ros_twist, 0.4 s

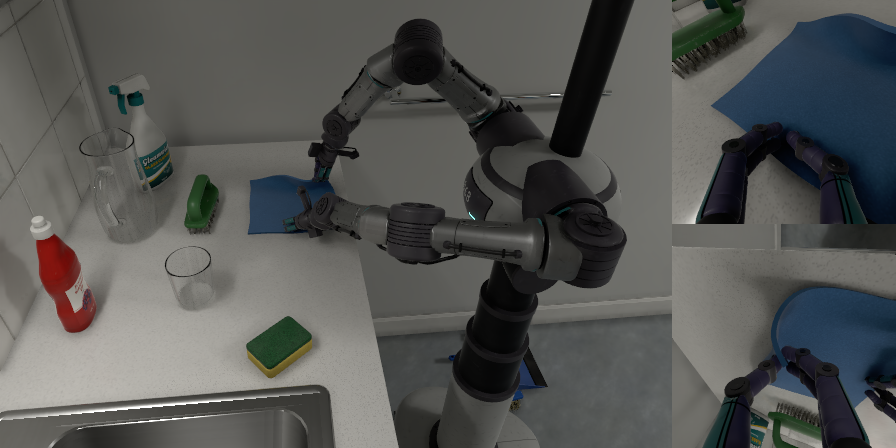R 368 -293 65, 28 -26 -92, -11 95 -30, 0, tips 0 -5 97, 8 3 97, -8 6 98. L 433 -184 16, 49 -62 -62, -85 -50 -17, 3, tips 0 8 96, 8 -7 96, -8 -7 97. Camera 431 700 715, -8 -78 -62, -99 10 1

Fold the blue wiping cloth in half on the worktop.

right_twist: {linear: {x: 0.003, y: 0.030, z: 0.014}, angular: {x: -0.24, y: -0.07, z: 0.53}}
right_gripper: {position: 0.000}
right_thumb: {thumb_x: 0.000, thumb_y: 0.000, thumb_z: 0.000}
right_index: {index_x: 0.000, index_y: 0.000, index_z: 0.000}
right_middle: {middle_x: 0.000, middle_y: 0.000, middle_z: 0.000}
left_twist: {linear: {x: 0.000, y: 0.000, z: 0.000}, angular: {x: 0.00, y: 0.00, z: 0.00}}
left_gripper: {position: 0.004}
left_thumb: {thumb_x: 0.000, thumb_y: 0.000, thumb_z: 0.000}
left_index: {index_x: 0.000, index_y: 0.000, index_z: 0.000}
left_middle: {middle_x: 0.000, middle_y: 0.000, middle_z: 0.000}
